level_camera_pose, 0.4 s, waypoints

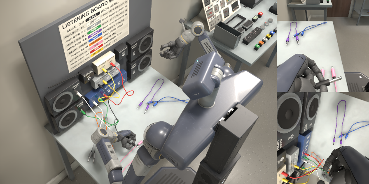R 138 1190 1209, -92 10 -39, 4 99 16, 12, tips 17 27 107, 17 66 108, 6 43 74, -10 40 66, -21 39 60. L 2 1505 811, 51 82 -28, -45 -3 -89, 1, tips 17 -34 106, 18 -56 108, 6 -45 63, -10 -43 56, -22 -41 51. Base. Camera 1571, 2 79 62, 100 -2 0
R535798552408510461504599516012t500500500i500500500m500500500r500500500l500500500 L500876453551582472455497411001t500500500i500500500m500500500r500500500l500500500 B500500500

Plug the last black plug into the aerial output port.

Rt500501501r500500499l499500499 L502865460559579483495483402000t500493496i502508495l501501501
